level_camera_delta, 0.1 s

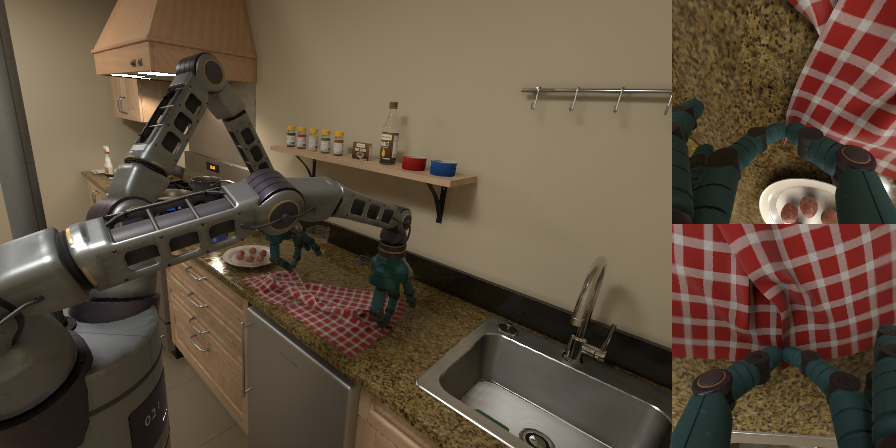R 203 637 1004, 2 100 4, 58 -4 82, 0, tips 0 -17 232, 37 139 226, 0 9 236, -37 141 225. L -150 625 1364, 21 95 21, -68 30 -67, 0, tips 0 17 232, 37 -124 232, 0 -9 235, -37 -124 232. Camera 669, 2 31 95, 100 -7 0

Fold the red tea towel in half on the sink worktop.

R505474493501503499500t500512495i500503498m500481491r500502498 L499477497495500504500t500489495i500500500m500518492
